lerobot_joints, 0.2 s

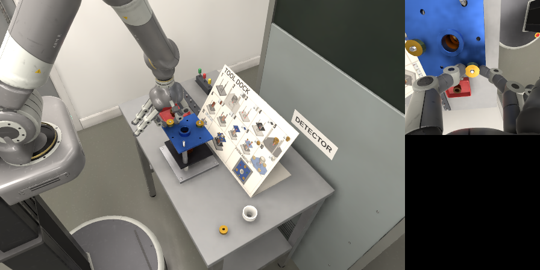R joints 14 31 27 128 -39 32 -141, 466 77 1002, 0 0 -100, -99 15 0, 22, tips 0 -24 176, 30 126 155, 0 21 177, -30 120 161. Torso joints 914. Base. Camera 211 -651 1792, 31 58 -75, 88 -48 -1
{"j1.pos": 13.6, "j2.pos": 31.3, "j3.pos": 27.3, "j4.pos": 127.8, "j5.pos": -39.4, "j6.pos": 31.7, "j7.pos": -140.8, "grip.pos": 14, "thumb_x.pos": 0.0, "thumb_y.pos": -24.4, "thumb_z.pos": 175.6, "index_x.pos": 30.3, "index_y.pos": 126.2, "index_z.pos": 155.4, "middle_x.pos": 0.0, "middle_y.pos": 20.9, "middle_z.pos": 177.5, "ring_x.pos": -30.3, "ring_y.pos": 120.3, "ring_z.pos": 160.9, "t1.pos": 914.5, "forward.pos": 0.0, "left.pos": 0.0, "turn_left.pos": 0.0}

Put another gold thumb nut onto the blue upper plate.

{"j1.pos": 8.5, "j2.pos": 30.3, "j3.pos": 21.4, "j4.pos": 127.6, "j5.pos": -32.4, "j6.pos": 30.2, "j7.pos": -118.3, "grip.pos": 4, "thumb_x.pos": 0.0, "thumb_y.pos": -19.7, "thumb_z.pos": 173.4, "index_x.pos": 30.3, "index_y.pos": 126.7, "index_z.pos": 155.7, "middle_x.pos": 0.0, "middle_y.pos": 13.3, "middle_z.pos": 175.1, "ring_x.pos": -30.3, "ring_y.pos": 123.7, "ring_z.pos": 157.7, "t1.pos": 914.4, "forward.pos": -0.1, "left.pos": 0.0, "turn_left.pos": 0.0}
